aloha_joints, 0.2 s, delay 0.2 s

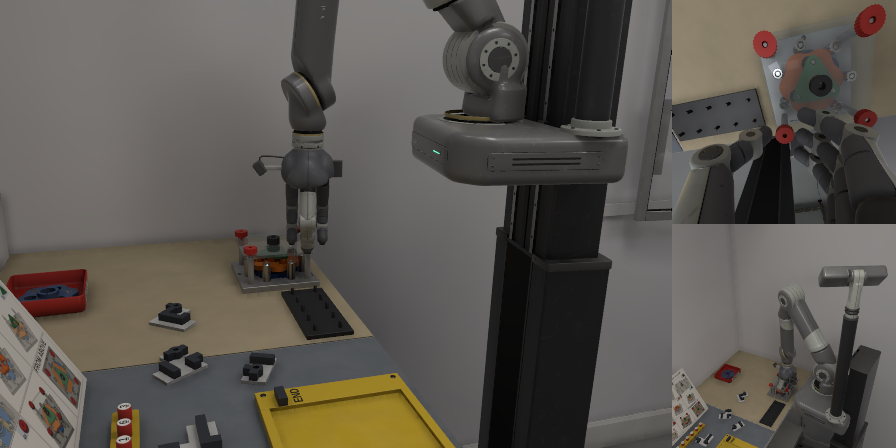R joints -1 30 -19 144 52 14 23, 354 -97 98, 0 0 -100, -11 -99 0, 31, tips 0 -28 176, 30 26 178, 0 26 178, -30 26 178. Torso joints 873. Base. Camera 500 1081 467, -16 -95 -28, -99 16 2
[-0.014, 0.528, -0.339, 2.516, 0.901, 0.237, 0.395, 0.20, 0.000, -0.028, 0.176, 0.030, 0.026, 0.178, 0.000, 0.026, 0.178, -0.030, 0.026, 0.178, 0.873, 0.000, 0.000, 0.000]

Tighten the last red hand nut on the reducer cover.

[0.168, 0.507, -0.159, 2.514, 0.519, 0.176, -0.154, 0.20, 0.000, -0.029, 0.176, 0.030, 0.026, 0.178, 0.000, 0.026, 0.178, -0.030, 0.025, 0.177, 0.873, 0.000, 0.000, 0.000]
